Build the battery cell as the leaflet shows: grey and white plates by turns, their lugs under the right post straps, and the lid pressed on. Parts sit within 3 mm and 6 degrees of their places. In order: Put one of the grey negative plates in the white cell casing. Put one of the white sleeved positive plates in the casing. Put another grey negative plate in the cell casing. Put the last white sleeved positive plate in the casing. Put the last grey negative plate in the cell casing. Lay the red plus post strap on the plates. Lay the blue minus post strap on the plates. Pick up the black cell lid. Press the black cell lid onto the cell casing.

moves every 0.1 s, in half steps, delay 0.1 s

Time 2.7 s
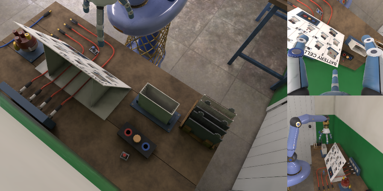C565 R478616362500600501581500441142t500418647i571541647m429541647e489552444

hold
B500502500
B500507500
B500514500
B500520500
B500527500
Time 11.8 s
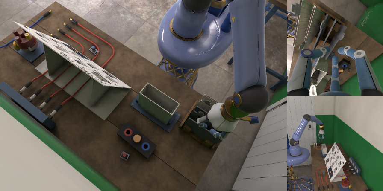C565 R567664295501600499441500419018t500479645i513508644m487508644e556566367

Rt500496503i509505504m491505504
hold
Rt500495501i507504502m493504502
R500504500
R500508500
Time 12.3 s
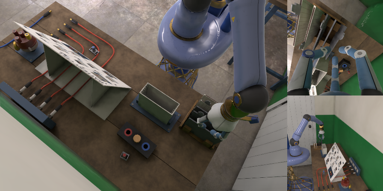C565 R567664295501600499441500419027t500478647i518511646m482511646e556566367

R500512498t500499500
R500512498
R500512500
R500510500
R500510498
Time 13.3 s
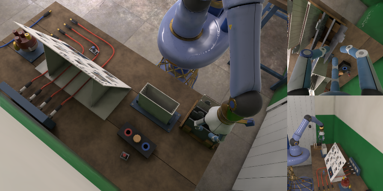C565 R567669294501600500441500419032t500476646i521512646m479512646e556568365

R500510498
R498510500
R498510500
R500510500
R500512500
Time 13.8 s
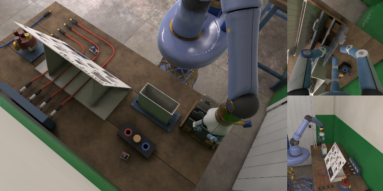C565 R567673294501600500441500419032t500476646i521512646m479512646e556569363

R500512502
R500510502
R500506500
hold
R500500500
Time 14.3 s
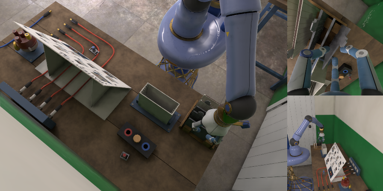C565 R567675294501600500441500419032t500476646i521512646m479512646e556570362

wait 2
R500500502t500501500i499500500m501500500
R503500504t500504500i496498500m504498500
R503500504
R503500504t500504500i496498500m504498500
Rt500504500i496498500m504498500
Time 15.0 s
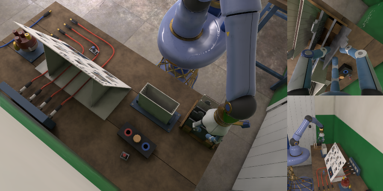C565 R568676294501600499441500419026t500479646i518511646m482511646e556570363

R500498502t500504500i496498500m504498500
Rt500504500i496498500m504498500
Rt500504500i496497500m504497500
Rt500504500i496497500m504497500
Rt500504500i496497500m504497500
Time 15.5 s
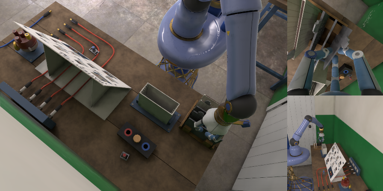C565 R568675295501600499441500419014t500484646i513508646m487508646e556570363

Rt500504500i496498500m504498500
Rt500504500i496498500m504498500
Rt500499500i499500500m505497500
Rm505497500
Rt500505498i495496497m505496497
